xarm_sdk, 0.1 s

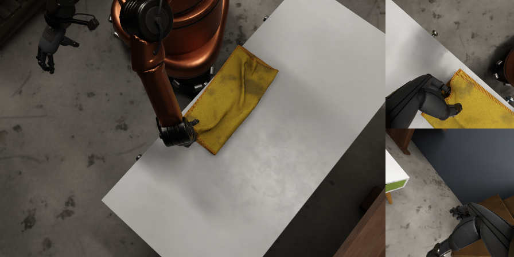R 488 82 715, 0 0 -100, 100 0 0, 81, tips 13 -10 103, 18 89 104, 3 90 105, -11 90 102. L 358 431 488, -79 -4 -61, -61 -4 79, 11, tips 13 -22 104, 13 -55 105, 6 -37 62, -8 -34 55. Camera 595 685 1678, -18 -20 -96, -66 75 -3
right.set_servo_cartesian([487.7, 81.6, 714.6, -180.0, 0.0, 90.0])
right.set_gripper_position(850)
right.move_thumb(12.5, -10.3, 103.3)
right.move_index(17.8, 89.0, 104.3)
right.move_middle(3.3, 89.6, 105.3)
right.move_ring(-10.6, 89.9, 102.2)
left.set_servo_cartesian([358.2, 431.3, 487.9, 127.9, 0.0, -86.8])
left.set_gripper_position(117)
left.move_thumb(12.7, -22.1, 104.2)
left.move_index(12.6, -55.1, 105.2)
left.move_middle(5.6, -36.6, 62.0)
left.move_ring(-8.1, -33.7, 55.4)

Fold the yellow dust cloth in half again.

left.set_gripper_position(62)
left.move_thumb(12.7, -26.0, 104.2)
left.move_index(13.1, -51.1, 105.2)
left.move_middle(5.6, -36.6, 62.1)
left.move_ring(-8.1, -34.4, 55.2)
